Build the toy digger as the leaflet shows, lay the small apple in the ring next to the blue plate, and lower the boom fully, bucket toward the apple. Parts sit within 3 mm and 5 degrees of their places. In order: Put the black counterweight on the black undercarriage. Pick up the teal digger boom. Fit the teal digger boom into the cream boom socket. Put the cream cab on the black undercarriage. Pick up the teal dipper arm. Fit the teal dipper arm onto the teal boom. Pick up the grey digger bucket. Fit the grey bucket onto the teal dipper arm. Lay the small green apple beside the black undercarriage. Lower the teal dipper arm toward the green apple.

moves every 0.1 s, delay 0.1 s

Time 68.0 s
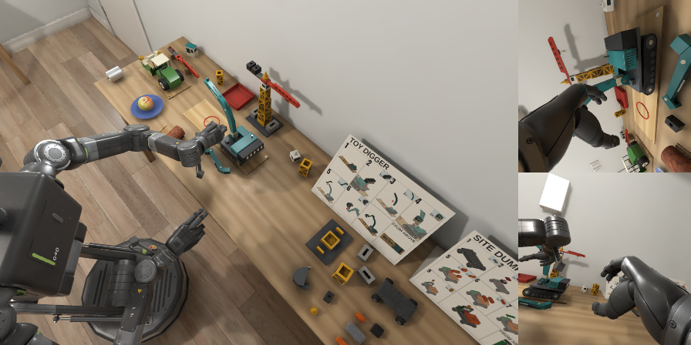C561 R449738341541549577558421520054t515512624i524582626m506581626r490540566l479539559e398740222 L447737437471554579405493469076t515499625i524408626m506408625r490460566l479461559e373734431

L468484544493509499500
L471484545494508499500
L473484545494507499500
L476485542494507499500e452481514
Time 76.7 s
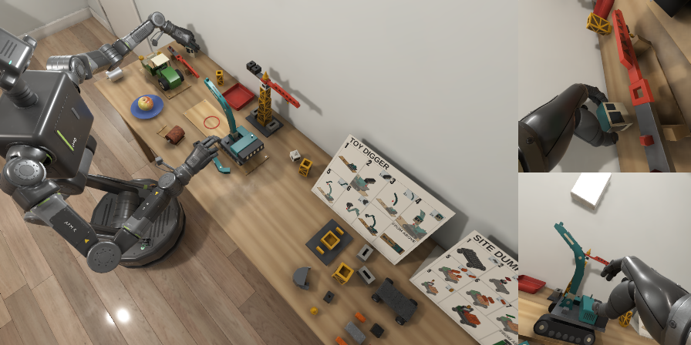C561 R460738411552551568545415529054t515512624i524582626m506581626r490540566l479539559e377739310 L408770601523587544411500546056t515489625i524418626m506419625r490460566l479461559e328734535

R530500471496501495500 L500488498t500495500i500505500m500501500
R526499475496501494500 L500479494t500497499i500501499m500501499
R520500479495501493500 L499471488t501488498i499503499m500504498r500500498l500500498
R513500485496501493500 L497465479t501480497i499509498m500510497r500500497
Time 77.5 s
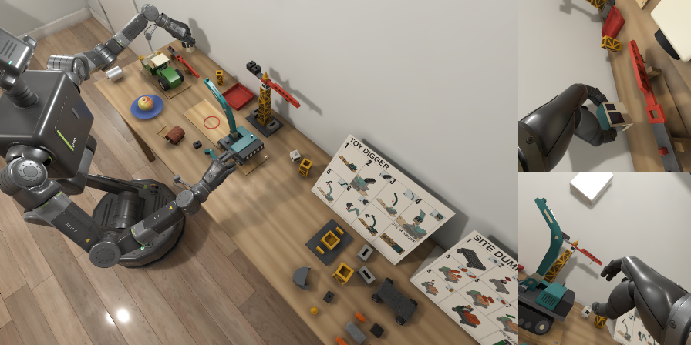C561 R475738397560550563535414536054t515512624i524582626m506581626r490540566l479539559e374746316 L407750586524586544412500547049t515486624i523423625m506423625r490460563l479461556e318734535

L500472449499504500500r500500497l500500498
R500499499 L502475447499504500500l500500498
L504478445500504500500r500499497l500500498
L505480444500504500500
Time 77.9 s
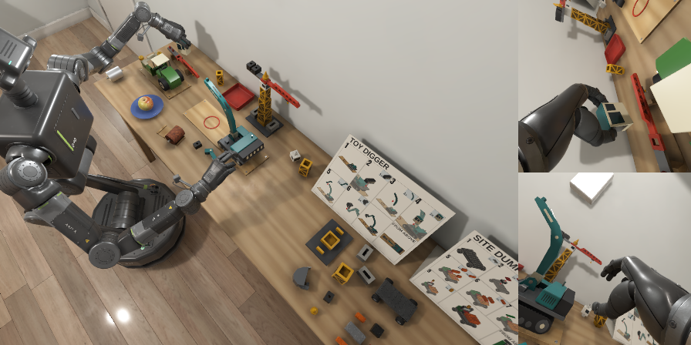C561 R475738397560550563535414536054t515512624i524582626m506581626r490540566l479539559e375746316 L407740566526586543414500552048t515486624i523423625m506423625r490460559l479460553e316736533

L506482444499504500500
L507484444499503500500r500499498l500499499
L509486444499503500500
L510488443500503500500
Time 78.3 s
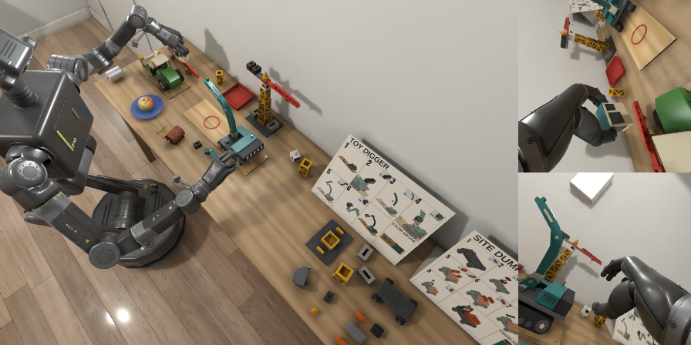C561 R475738397560550563535414536054t515512624i524582626m506581626r490540566l479539559e375746316 L409733543528586542417500556048t515486624i523423625m506423625r490459557l479460552e317735534

L510488443500503500500
L510489443499503500500r499499499l500499499
L511490444499503500500
L511492445
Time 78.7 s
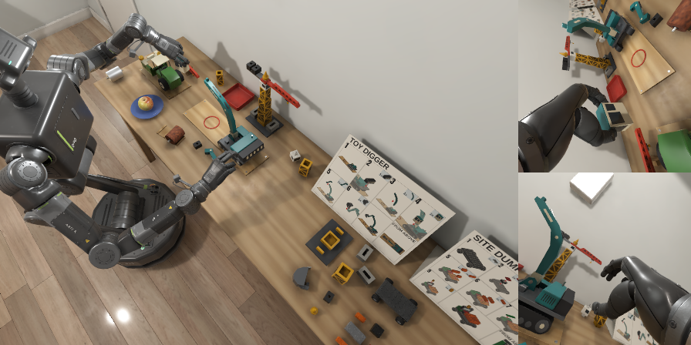C561 R475738397560550562535414536054t515512624i524582626m506581626r490540566l479539559e375746316 L413729520529587540419500559048t515486624i523423625m506423625r490458556l478459551e324729538

L512493447500503499500
L512494449499503499500
L511495455e536483503
L512496458499502500500e547511489
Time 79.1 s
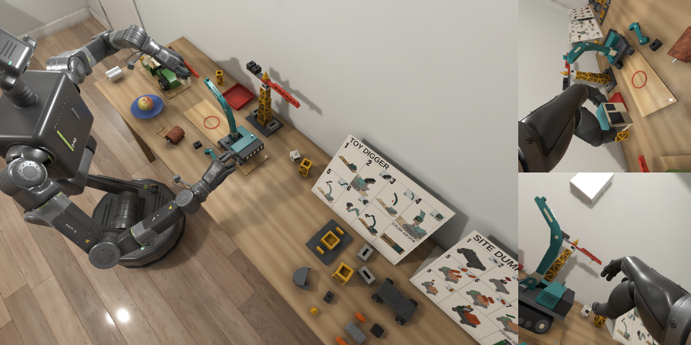C561 R475738397560550562535414536054t515512624i524582626m506581626r490540566l479539559e375746316 L418727499530587540421500561048t515486624i523423625m506423625r490458556l478458551e336716543

L515496455499503500500e556523479
L518497450499503500500e560520472
L521498446500503499500e562518465
L523500446500504499500
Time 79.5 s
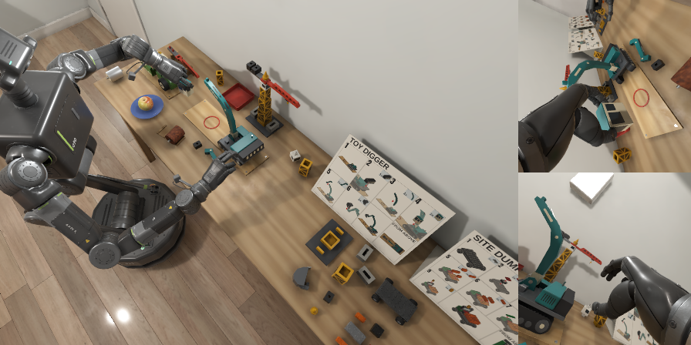C561 R475738397560550562535414536054t515512624i524582626m506581626r490540566l479539559e375746316 L424726480531587538423500564048t515486624i523423625m506423625r490458556l478458551e360725531

L526503448500504499500
L529506451500504500500
L532509455500504500500
L536512459500504499500
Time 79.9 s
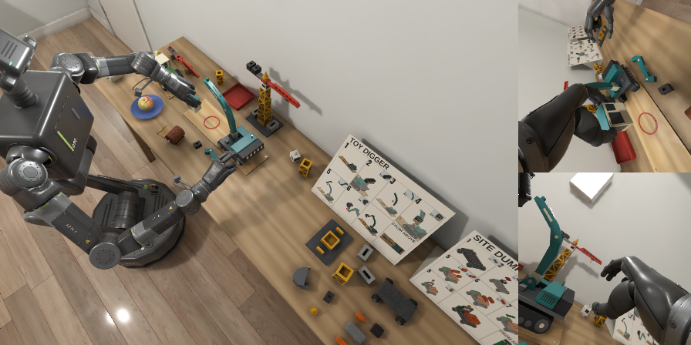C561 R475738397560550562535414536054t515512624i524582626m506581626r490540566l479539559e375746316 L435728460533587537426500568048t515486624i523423625m506423625r490458556l478458551e378729515

L540516465500504499500t500478496m500512497r500499500
L542520470499504499500
L540522477499504499500
L536522481499504499500
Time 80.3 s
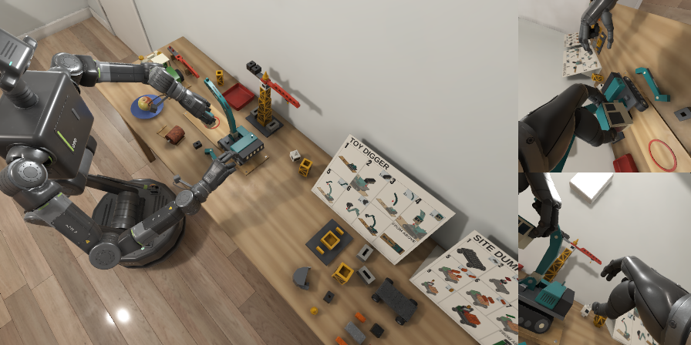C561 R475738397560550563535414536054t515512624i524582626m506581626r490540566l479539559e375746316 L452735445535587535430500571048t515486624i523423625m506423625r490457556l478458551e385732503

L530521485500503499500
L523521489500502499500
L515519493
L508517497
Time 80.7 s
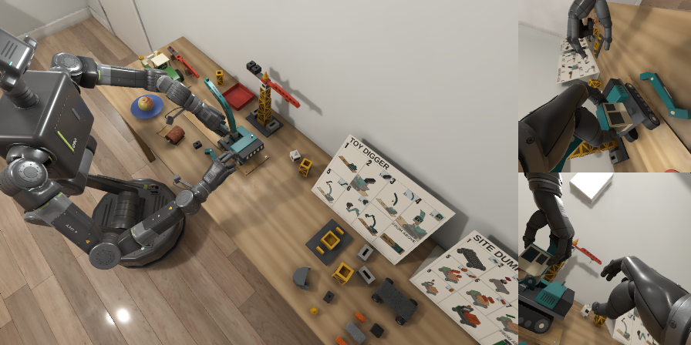C561 R475738397560550563535414536054t515512624i524582626m506581626r490540566l479539559e375746316 L463744439537586534433500574048t514486624i523423625m506423625r490457556l478458551e388733497

L503511499
hold
L500500501
hold
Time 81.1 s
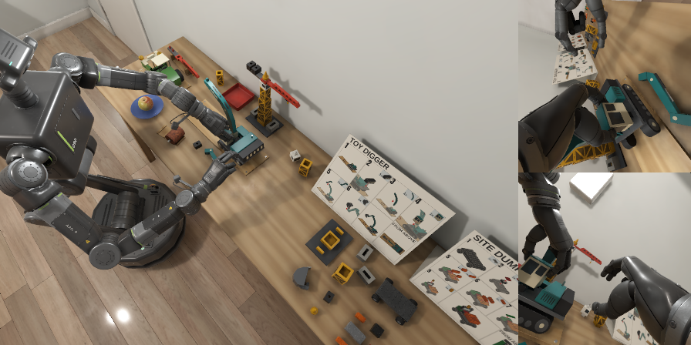C561 R475738397560550563535414536054t515512624i524582626m506581626r490540566l479539559e374746316 L465748438537586534433500574048t514486624i523423625m506423625r490457556l478458551e387735496

hold
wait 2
R499498501 L498498501
R499498502
L498498501
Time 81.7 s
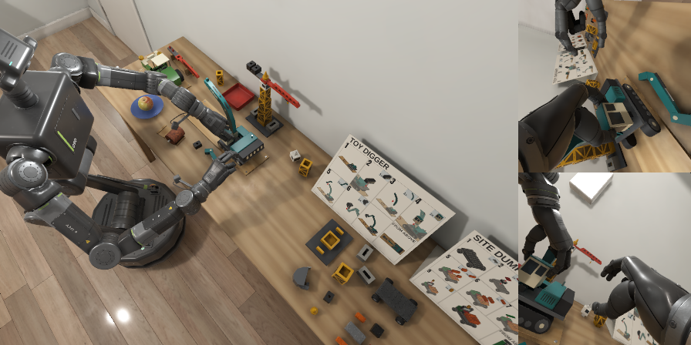C561 R475738397560550563535414536054t515512624i524582626m506581626r490540566l479539559e375746316 L465748438537586534433500574048t514486624i523423625m506423625r490457556l478458551e387735497

hold
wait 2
L499503500501500499500
L500506499501500498500
L500506499
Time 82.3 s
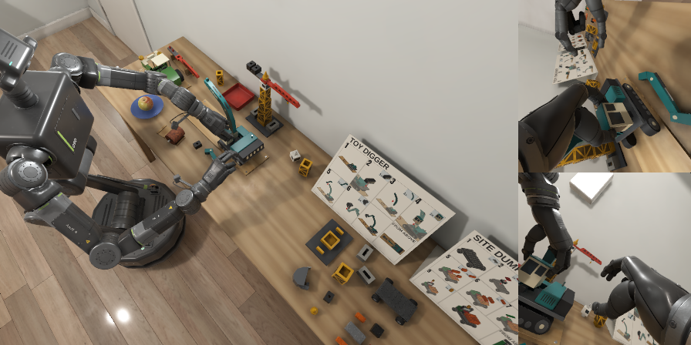C561 R475738397560550563535414536054t515512624i524582626m506581626r490540566l479539559e375746316 L465749438538586534433500574048t514486624i523423625m506423625r490457556l478458551e386735497

L500503499
L499502500
L499503500
L499503500
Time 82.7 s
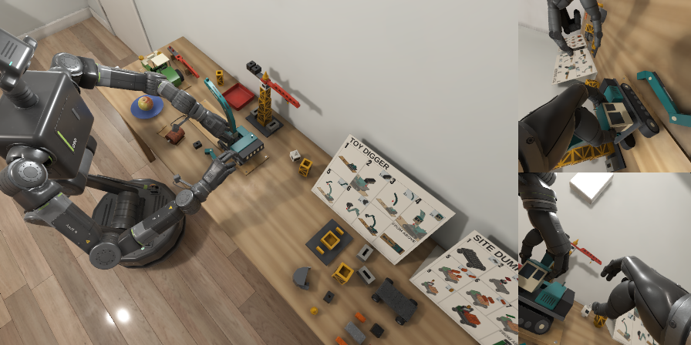C561 R475738397560550563535414536054t515512624i524582626m506581626r490540566l479539559e375746316 L465751438539586534433501574048t514486624i523423625m506423625r490457556l478458551e386736496

L499503500
L499502500
Lt502478497
hold
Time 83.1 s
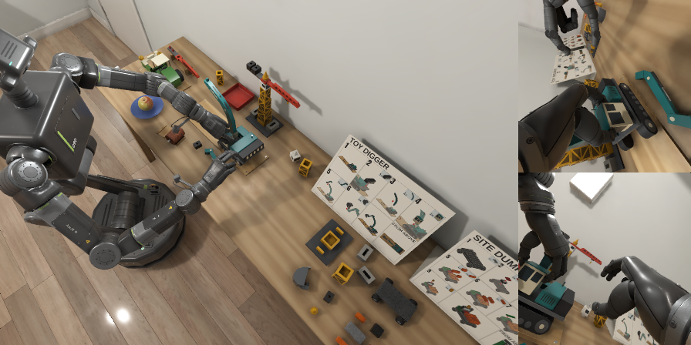C561 R475738397560550563535414536054t515512624i524582626m506581626r490540566l479539559e375746316 L465752438539586534433501574048t514486624i523423625m506423625r490457556l478458551e385737496

hold
L499502500
L499506500
L499508500
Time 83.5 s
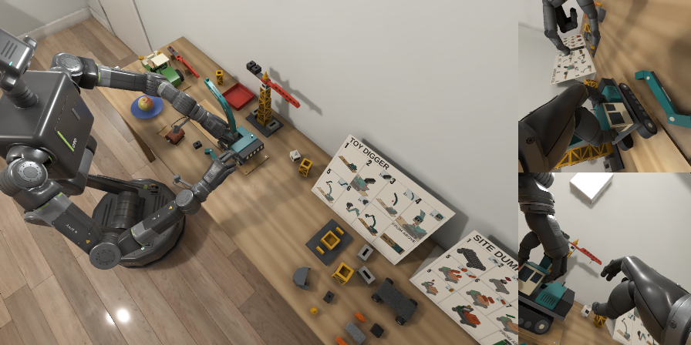C561 R475738397560550563535414536054t515512624i524582626m506581626r490540566l479539559e375746316 L465753438539586534433501574049t515487624i523423625m506423625r490457556l478458551e385737496

L499507501
L499509501
L499510501
L499510501
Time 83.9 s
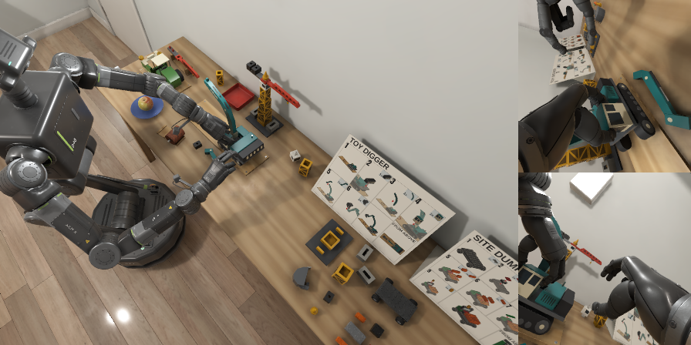C561 R475738397560550563535414536054t515512624i524582626m506581626r490540566l479539559e375746316 L465755438540585534433501574048t513487624i523424625m506423625r490457556l478458551e384738496

L499508501t505477496i500510499
L499503501
L499498501
L499495501
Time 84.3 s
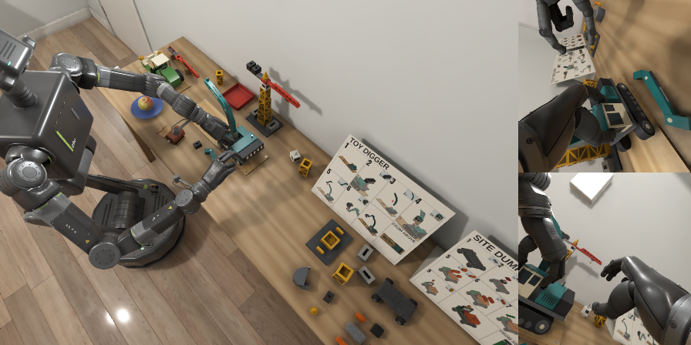C561 R475738397560550563535414536054t515512624i524582626m506581626r490540566l479539559e375746316 L465755438539585534433501574048t513487624i523424625m506423625r490457556l478458551e385738496

L499493501
hold
hold
hold
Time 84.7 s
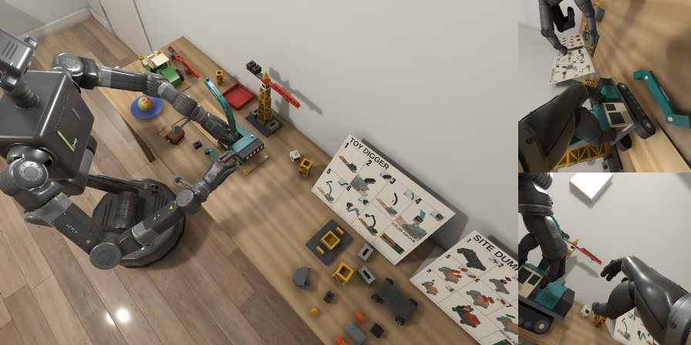C561 R475738397560550563535414536054t515512624i524582626m506581626r490540566l479539559e375746316 L465754438538586534433500574049t516487624i524423625m507423625r490457556l478458551e385737497

hold
L498497500
L498499500t501483498i499508499m499509498
Lt500494500i500503500m500503500
Lt500501500i500499500m500499500
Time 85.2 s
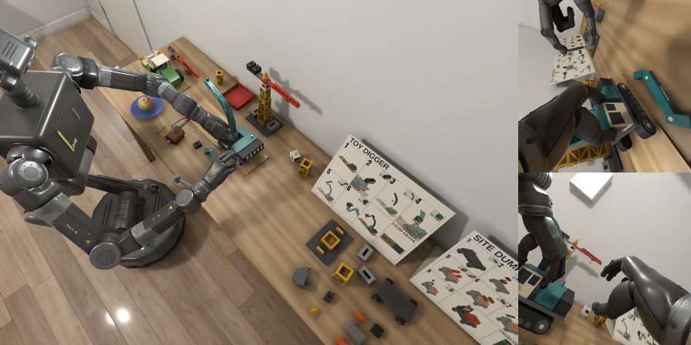C561 R475738397560550563535414536054t515512624i524582626m506581626r490540566l479539559e375746316 L465754438539585534433501574049t515487624i524423625m507422626r490457556l478458551e384738497

L499499500t500501500i500499500m500499500
Lt500502500i500498500m500498500
Lt500502500i500498500m500498500
Lt500505500i500494500m500494500r500501501l500501501
Lt500509500i500489500m500489500r500501502
Lt500509500i499489500m500489500r500502506l500501504
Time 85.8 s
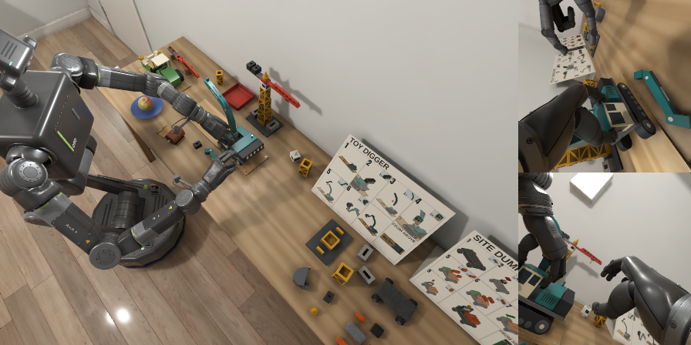C561 R475738397560550563535414536054t515512624i524582626m506581626r490540566l479539559e375746316 L465754438539585534433501574059t515492625i524417626m507417626r490458556l478459551e385738496

Lt500506500r500501504l501503505
Li499491500r500501507l501502506
Li500497500l501500503
Lr500501504l500499503
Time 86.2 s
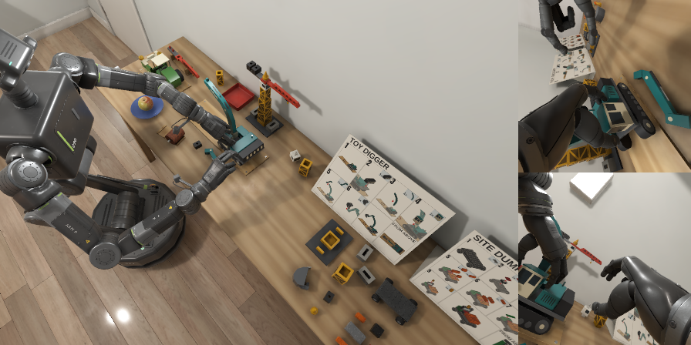C561 R475738397560550563535414536054t515512624i524582626m506581626r490540566l479539559e375746316 L465754438539586534433501574077t515499625i523407626m507408626r490459563l478461557e385738496

Lr500500502l501500502
Li500501500l500500502
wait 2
R498500502503507500500t500505500i500495500m500494499 L497487499
R497500504505515501500 L496473497
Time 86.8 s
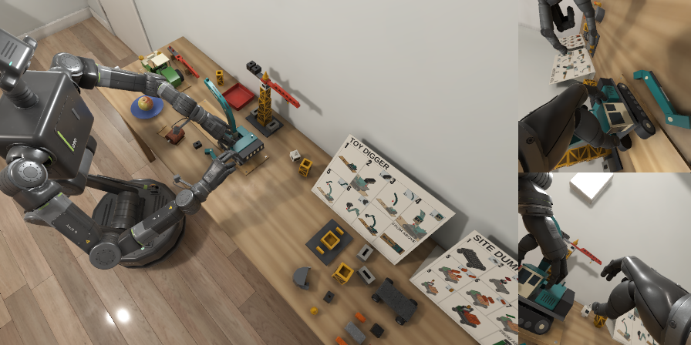C561 R475738397560550562535413536054t515512624i524582626m506581626r490540566l479539559e374746316 L465754438539586534433501574077t515499625i524408626m507408626r490460566l478461560e385737496

R494502507506519501500t500505500i500495500m500494500 L497459494
R493503507505519502500t499500500i500499500m501500500 L499453494
R490509511502519504500t500506499i499496499m500498499 L503448494
R488512514499519507500t500501500i500498500m500499500 L506446494
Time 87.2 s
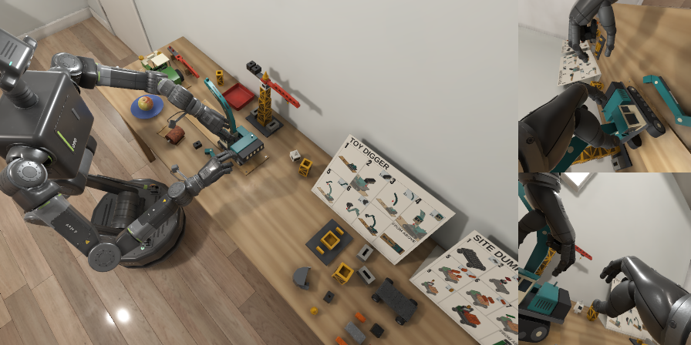C561 R473740399573547549544412519044t515517624i524577626m506575625r490540566l479539559e377742313 L465738436539585534433501574076t515499625i524408626m507408626r490460566l478461560e392729493

R484517520496517510500t500503500i500497500m500497500 L509445493
R482520524493514512500t501508499i500495499m500495499r500501498l500501498e514502521 L510446491
R480522526490510513500t500500501i500501500m500501500r500501500l501500500e516500523 L510449490
R480523527488506514500t500498500i500502500r500500501l500500501 L511453490
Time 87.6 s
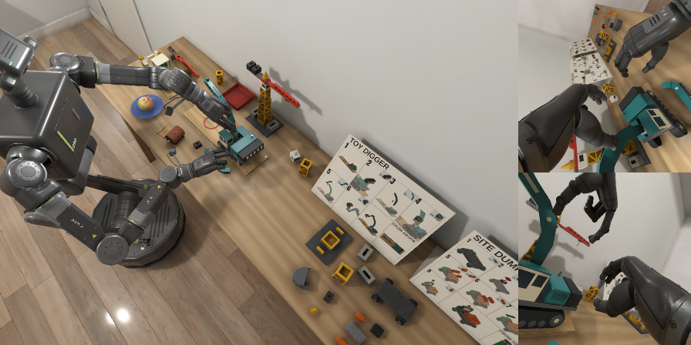C561 R467748407574560529560421513033t515523624i524572625m506571624r490540565l478539558e382742320 L469716432539586534433501574076t515499625i524408626m507408626r490460566l478461560e400716486

R482521524486503515500m500503501 L512463489
R484518522486501515500t500498500 L513474489
R486514519486500515500 L508487492
R489512516487498515500 L503495497
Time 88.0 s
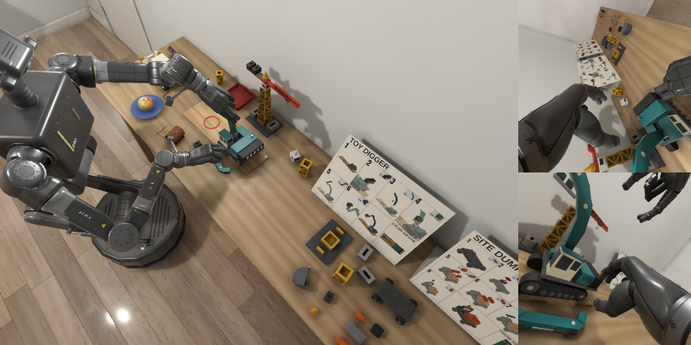C561 R460757416561578513575438523040t515519624i524575625m506574625r490540566l478539560e388741329 L474703428538586534433500574076t515499625i524408626m507408626r490460566l478461560e404706480

R491509513487497515500
R493507512487496515500
R494506510487496515500e517482517
R496506509487495515500e517481517
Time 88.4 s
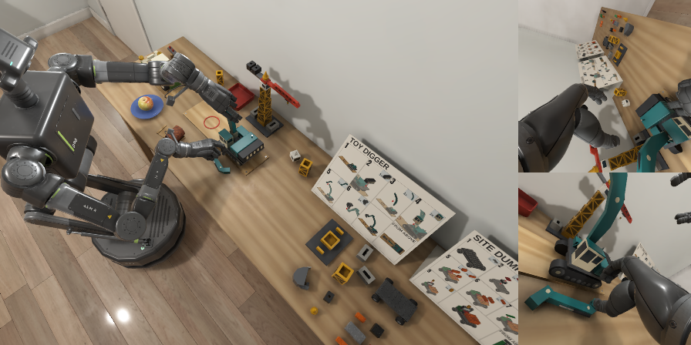C561 R456762421542591500584461536040t515519624i524575625m506574625r490540566l478539560e394735336 L474702428539586534433501574076t515499625i524408626m507408626r490460566l478461560e404706479

R497504508487495515500e515482518
R497505507488495515500e513484518
R497507506488494514500
R497512505489494513500
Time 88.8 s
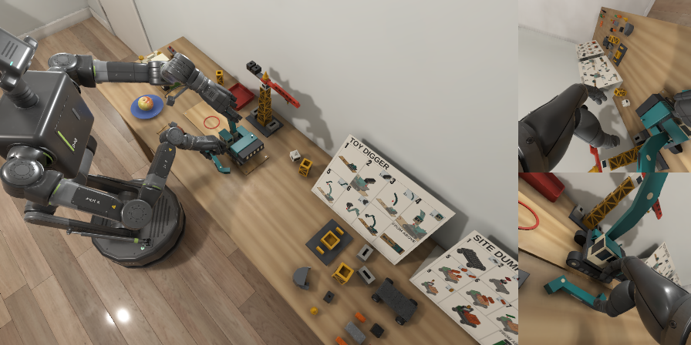C561 R454765424523596485587487547040t515519624i524575625m506574625r490540566l478539560e400729344 L474703428539586534433501574076t515499625i524408626m507408626r490460566l478461560e404706480

R498515503493496509500
R499516501
R499511499
R500504499500500500500
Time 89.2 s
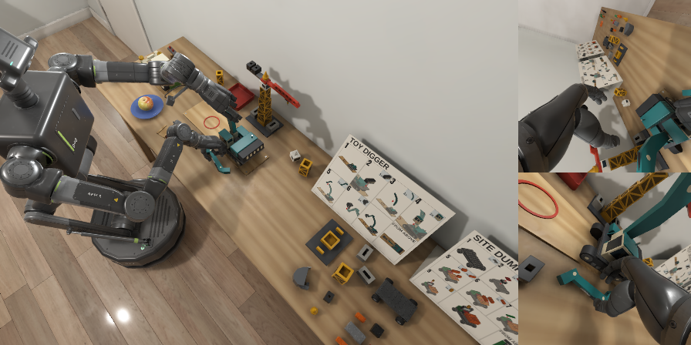C561 R454772424513597478585500552040t515519624i524575625m506573625r490540566l478539560e400729347 L474702428539586534433501574076t515499625i524408626m507408626r490460566l478461560e404706480

R500499499m500501500
hold
hold
Rm500502500
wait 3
R500506499
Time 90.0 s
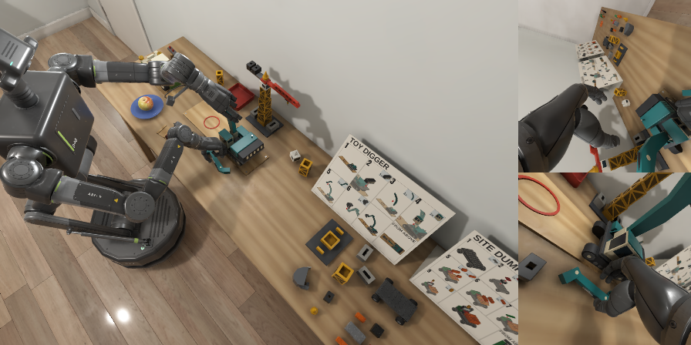C561 R454772424513597478585500552040t515519624i524575625m506574625r490540566l478539560e400729347 L474702428539586534433501574076t515499625i524408626m507408626r490460566l478461560e404706480

R501513498
R501518497
R501516497
R500510499
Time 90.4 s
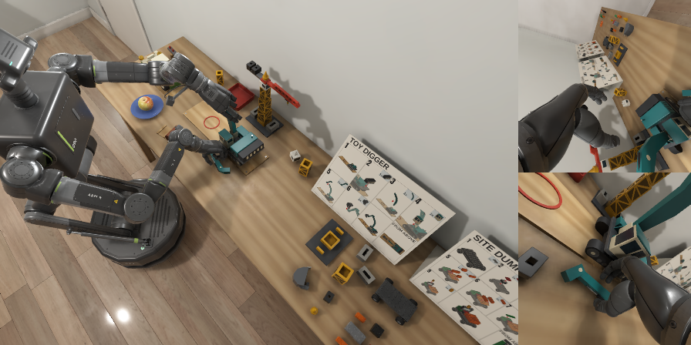C561 R454778423513597478586500552041t515519624i524575625m506575625r490540566l478539560e399731347 L474703428539586534433501574076t515499625i524408626m507408626r490460566l478461560e404706480

hold
R498500500m500499500
Rt500503500i500498500m500497500
Rt500509500i500492500m500492500
Rt500512500i500489500m500488500
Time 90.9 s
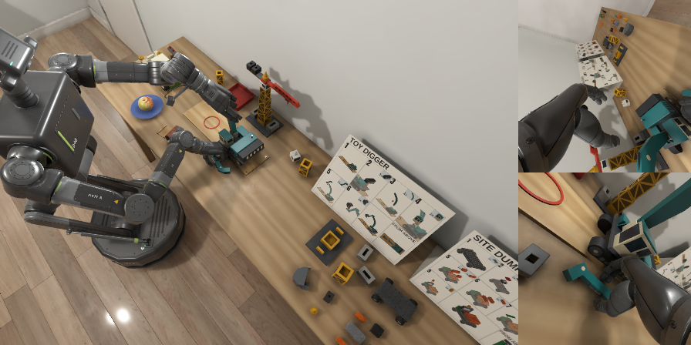C561 R454779423514597478586500552039t515520624i523574625m506574625r490540566l478539560e399732347 L474702428539586534433501574076t515499625i524408626m507408626r490460566l478461560e404706480

R499500499t500511500i500489500m500488500
Rt500511500i500488500m500488500
Rt500503499i500499500m500499499r500500499l501500499
Rt501511496i499498498m500496497r500500497l501500498
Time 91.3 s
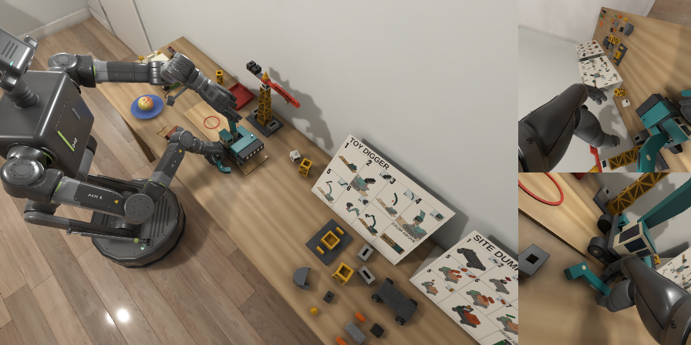C561 R454779423514597478585500552020t515529626i524564626m506563627r490540566l478539560e399732347 L474702428539586534433501574076t515499625i524408626m507408626r490460566l478461560e404706480

Rt502520492i499495497m500493495l501500497
Rt502520492i499493497m499491495r500500497
Rt502520493i499490497m499489495r500500497l501500497
R499499499t501518494m499488496r500500497
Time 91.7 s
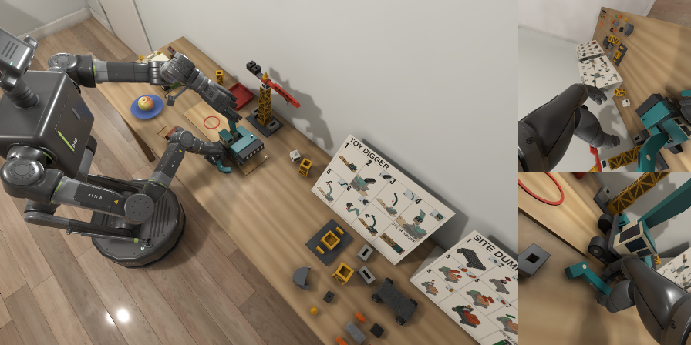C561 R454779423513597478585500552018t515532623i523565625m506565625r490540563l479539557e398732347 L474703428539586534433501574076t515499625i524408626m507408626r490460566l478461560e404706480

R499492500r500500497l500500498
R496484501m500489496r500500497l500500498
R489476504501501501500t501513496i499494499m500493497l500500498
R480475506503503503500r500501497l500501498
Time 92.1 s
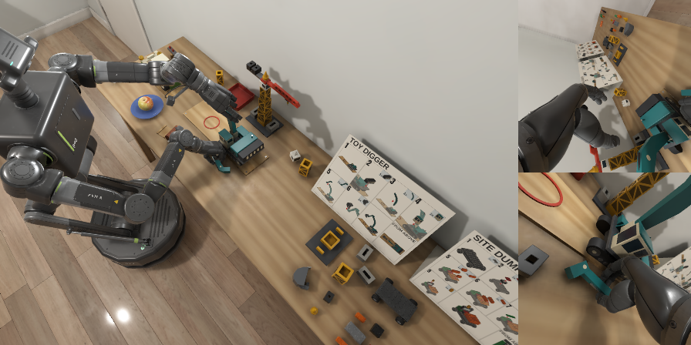C561 R453776423513597478586500552018t515531624i523564625m506564625r490540560l479539554e399731347 L474703428539586534433501574076t515499625i524408626m507408626r490460566l478461560e404706480

R475480508506507508500l500501498e501497503
R473489508508510512500t501514496i499493498m500492497e499502504 L499497499t500498500i500501500m499502500
R475493507510511513500r499501499l500501499 L501487496498502499500t500492500i500507500m499508500
R479495503510511513500t500513496l500501499 L503474492495504499500t500489500i500510500m500512500
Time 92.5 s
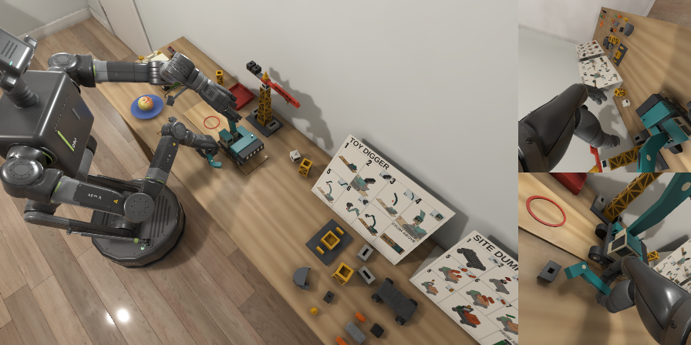C561 R443769427499599486590506543019t515531624i523564625m507564625r490541557l479540552e399732347 L474702427539586534433501574075t515498625i524408626m506409626r490460566l478461560e405706479

R485491499510511514500i500494498r500501499 L505461487494506498500t500489500i500510500m500512500
R489488495510511514500 L504454484494506497500t500490500i500510500m500511500
R493485491510512514500 L496450483495507496500t500491500i500504500m500506500
R496482488510512514500t501514496r499502499 L485450484496507495500t500498500i500505500m500504500e502473495
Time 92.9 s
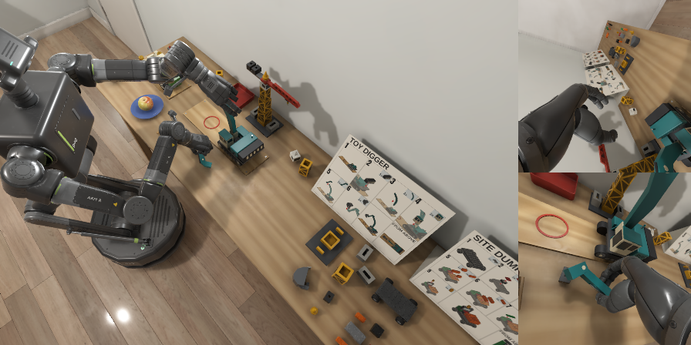C561 R437766427480598503594518530019t515530624i524564625m507564625r490542556l478541551e397734345 L477686422544587524439509579048t515485625i524421626m506423626r490460566l478461560e406696474

R501478485510511514500 L468460488497507493500t500497500i500504500e499480513
R505475481511511513500 L454473494498507493500i500503499m500502499e495487530
R509472477510511513500 L445489499499507494500t500492499i500505499m500504499r500500498l501500498e494498532
R513469475510511514500 L442499501501506494500t500499500i500502500m500501500r500501500l501500500
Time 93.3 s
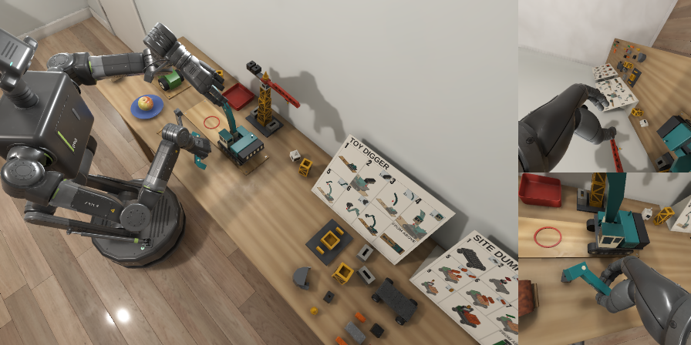C561 R437757421464591522593532519019t515530624i524564625m507564625r490543556l478541551e396733340 L463672417554583516449517584041t515482625i523425625m506426625r490460566l478461560e405689483

R517467472510511514500 L442511501502505494500i500500501m500499500
R519466472511512514500 L444519499503505493500i500499500r500500501
R518467475510512513500 L453531496504505492500t500501500i500499500
R517470479510511514500 L461542493505505491500m500499500
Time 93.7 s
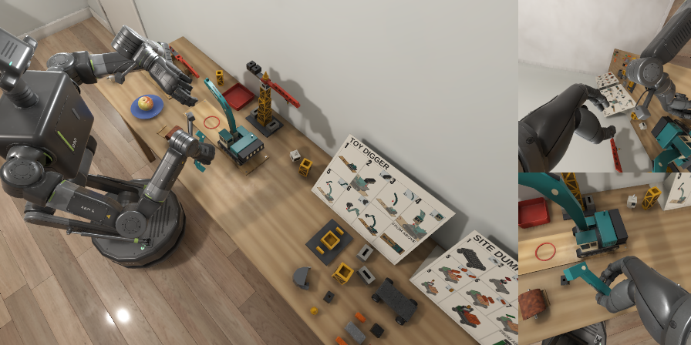C561 R443743411452578541587548510019t515530624i524564625m507564625r489543556l478541551e398729335 L441677417563576513457520588039t515481625i524426625m506426625r490460566l479461559e403697490

R516473484510511513500 L476551491506505491500
R516475487510511513500 L487555488507505491500
R515477492510511513500 L497554487507504491500
R513480497510511514500 L503551488506504491500e487540503
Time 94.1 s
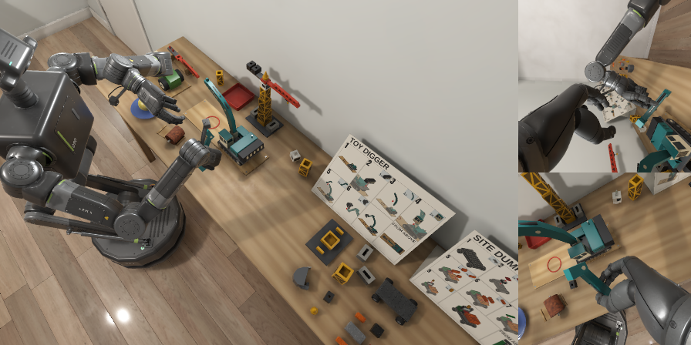C561 R450732405447561559578563505019t515530624i524564625m507564625r489543556l478541551e400725335 L433697413574566515466517592040t515481624i524426626m506426625r490460566l479461559e399711493

R512483502510511514500 L508546492505503493500
R511485507510511513500 L511539495503502495500
R511485512510511512500 L513527498
R511486517510511512500e505492509 L513521500
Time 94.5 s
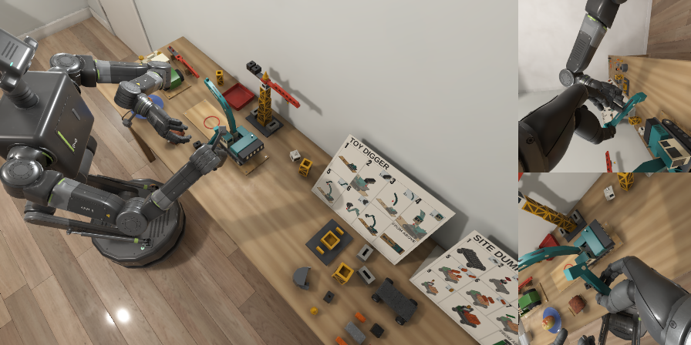C561 R456724407448541575565576504019t515530624i524564625m507564625r489543556l478541551e402723339 L437715410580558516471515594040t515481624i524426626m506426625r490460566l479461559e394723495

R511487519507508509500e507485506 L508510501
R510488518504505505500e508482505 L503503501
R506492512e506487505 L499499500
hold
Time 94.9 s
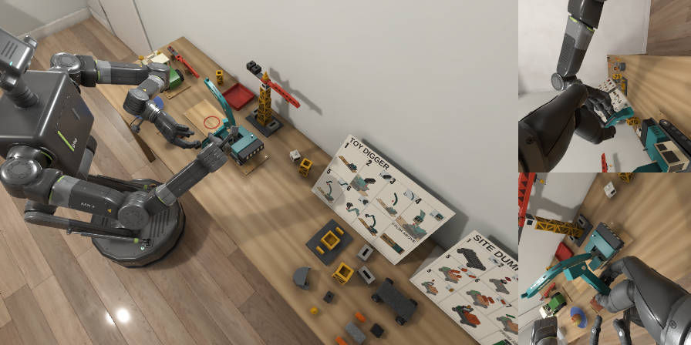C561 R460719414452528583557582505019t515530624i524564625m507564625r489543556l478541551e404718342 L440719410580558516471515594040t515481624i524426626m506426625r490460566l479461559e393725496

hold
hold
hold
Rt502514496i499495499m499492497
B501498502
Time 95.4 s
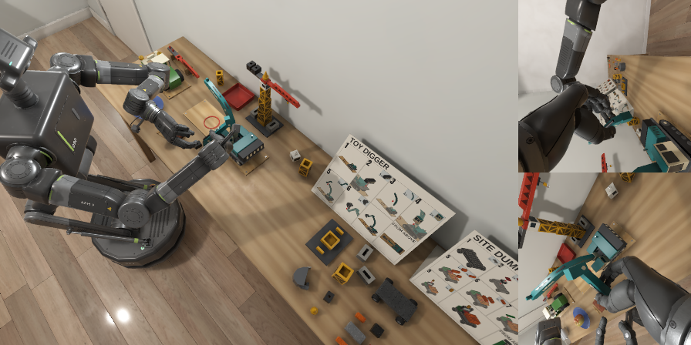C561 R461719415452528583557582505019t515530624i524564625m507564625r489543556l478541551e404718342 L440719410580558516471515594040t515481624i524426626m506426625r490460566l479461559e393725496

B503492509
L500499499501500499500 B507482519
B511472530
B515463540
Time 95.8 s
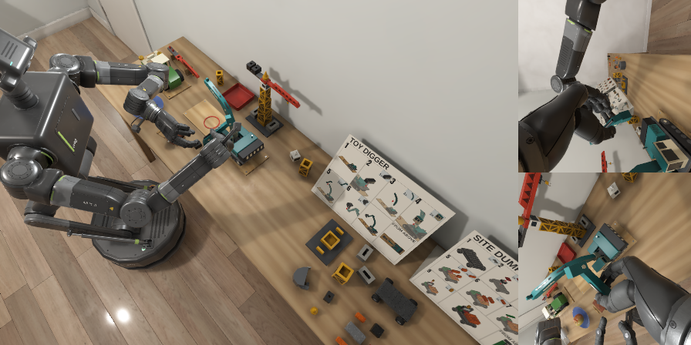C561 R462719416449529581557582507019t516531624i524564625m506564625r489543556l478541551e410718339 L442719411580557519467515593040t515481624i524426626m506426625r490460566l479461559e392725493

L500499497 B519455549
L499499499 B522448556
B525443562
B527440566
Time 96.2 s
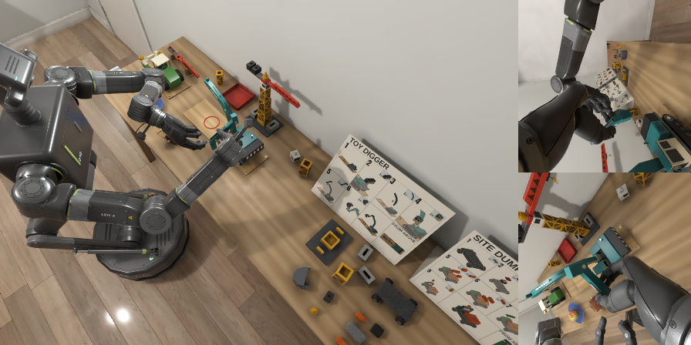C561 R469719417438528573555582515019t516531624i524564625m506564625r489543556l478541551e430718334 L450719409576557531454514588040t515481624i524426626m506426625r490460566l479461559e387725484

B529436571
B530434573
B529434572
B529435571
